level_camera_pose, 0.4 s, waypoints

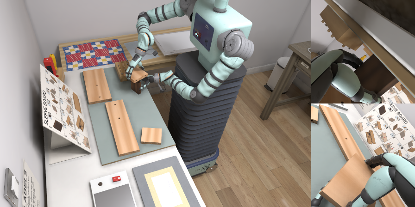R -72 860 1099, 5 100 -4, -72 1 -69, 81, tips 13 -19 100, 18 90 103, 4 89 106. L -70 949 1110, -72 8 -69, 69 -1 -72, 64, tips 11 2 104, 17 -74 105, 3 -75 105. Base. Camera 1867, 3 70 71, 100 -5 0
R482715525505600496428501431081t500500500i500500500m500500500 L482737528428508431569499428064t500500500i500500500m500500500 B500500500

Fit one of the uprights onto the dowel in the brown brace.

R482715526506600497429502430081t498511503i499484504m499490500 L482737528428507431569500428050t502461495i500526496m500514498
